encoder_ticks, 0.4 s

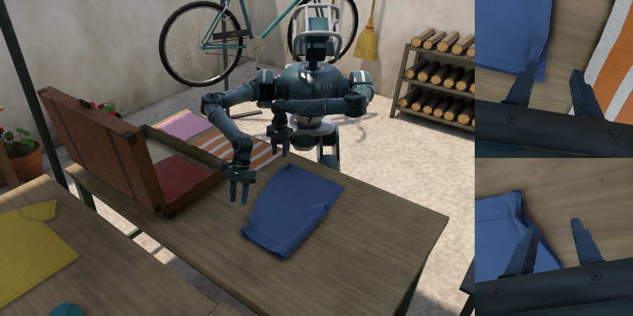R joints 98 43 -103 78 -101 66 -107, 633 -283 79, 42 -5 -91, -52 -83 -19, 42. L joints 104 -12 -96 98 94 -84 74, 302 -134 76, 17 3 -98, -57 -81 -13, 42. Torso joints 248. Base. Camera 1720 -152 1013, -82 -10 -56, -10 99 -2
3167,2534,879,2941,904,2802,834,42,3232,1911,950,3167,3112,1092,2894,42,248,0,0,2048

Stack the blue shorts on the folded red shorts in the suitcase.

3223,2545,891,2984,955,2912,828,45,3258,1937,1000,3129,3167,1073,2840,45,249,0,0,2048
